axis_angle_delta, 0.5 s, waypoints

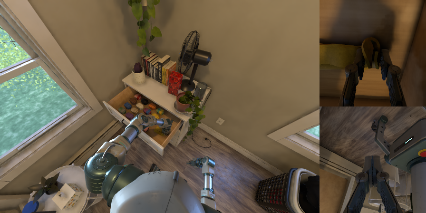R 334 -113 581, -6 45 -89, -85 -50 -19, 0. L 497 172 576, 1 4 -100, -24 -97 -4, 24. Base. Head 25 55. Camera 67 30 1679, 52 24 -82, 42 -91 0

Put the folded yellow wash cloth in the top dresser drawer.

right position: 0.0 0.0 0.0
left position: 0.0 -0.1 1.6; rotation: -0.89 -0.28 0.35 0.1; gripper: 2.8
base: 0.0 0.0 0.0
